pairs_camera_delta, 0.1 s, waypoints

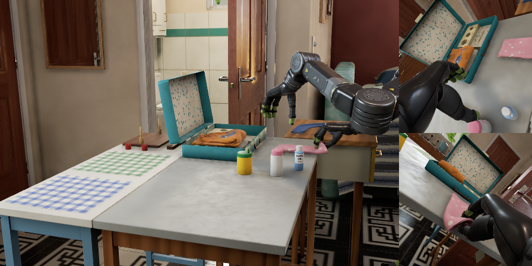R 468 54 1732, -50 79 34, -81 -57 12, 4, tips 16 38 125, 21 57 126, 4 56 126, -13 49 122, -27 51 110. L 277 -52 1505, -3 96 29, 51 26 -82, 82, tips 14 2 124, 21 -95 125, 4 -95 125, -13 -96 122, -28 -97 106. Base. Camera 460, -2 -98 -22

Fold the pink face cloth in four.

R: position x=-1 y=-5 z=-1 rotation rx=-0.5 ry=+0.1 rz=-0.5 grip=-4 thumb thumb_x=+1 thumb_y=+13 thumb_z=-4 index index_x=+0 index_y=-8 index_z=-2 middle middle_x=+0 middle_y=-6 middle_z=-2 ring ring_x=+0 ring_y=+0 ring_z=+0 little little_x=+0 little_y=+0 little_z=+0 | L: position x=-1 y=+0 z=+0 rotation rx=-0.1 ry=-0.3 rz=-0.7 grip=-1 thumb thumb_x=+0 thumb_y=-1 thumb_z=+0 index index_x=+0 index_y=+1 index_z=+0 middle middle_x=+0 middle_y=+0 middle_z=+0 ring ring_x=+0 ring_y=+0 ring_z=+0 little little_x=+0 little_y=+1 little_z=+1 | base forward=+0 left=+0 turn_left=+0.0
